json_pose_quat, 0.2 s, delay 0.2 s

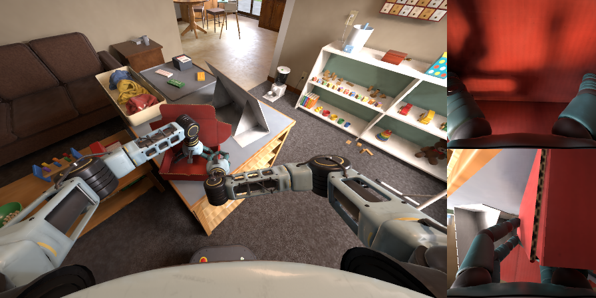R 488 0 884, 87 -4 -50, -3 99 -13, 7, tips 18 -8 129, 19 15 128, -19 1 129, -19 -11 132. L 521 107 821, 0 0 -100, 5 100 0, 112, tips 18 93 114, 19 -95 112, -19 -91 115, -19 95 113. Base. Head -3 53. Camera 126 -3 1416, 61 -3 -80, -5 -100 0
{"right": {"position": [0.488, 0.000, 0.884], "rotation": [0.499, -0.045, 0.864, -0.049], "gripper": 0.007, "thumb": [0.018, -0.008, 0.129], "index": [0.019, 0.015, 0.128], "middle": [-0.019, 0.001, 0.129], "ring": [-0.019, -0.011, 0.132]}, "left": {"position": [0.521, 0.107, 0.821], "rotation": [0.002, 0.024, 1.000, 0.002], "gripper": 0.112, "thumb": [0.018, 0.093, 0.114], "index": [0.019, -0.095, 0.112], "middle": [-0.019, -0.091, 0.115], "ring": [-0.019, 0.095, 0.113]}, "base": [0.000, 0.000, 0.000], "head": [-0.051, 0.919]}

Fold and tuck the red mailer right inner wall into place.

{"right": {"position": [0.488, -0.002, 0.893], "rotation": [0.497, -0.002, 0.867, -0.024], "gripper": 0.043, "thumb": [0.019, -0.030, 0.131], "index": [0.019, 0.031, 0.131], "middle": [-0.019, 0.026, 0.130], "ring": [-0.019, -0.026, 0.131]}, "left": {"position": [0.520, 0.115, 0.827], "rotation": [0.001, 0.026, 1.000, 0.000], "thumb": [0.019, 0.094, 0.113], "index": [0.019, -0.104, 0.097], "middle": [-0.019, -0.094, 0.112], "ring": [-0.019, 0.094, 0.113]}}
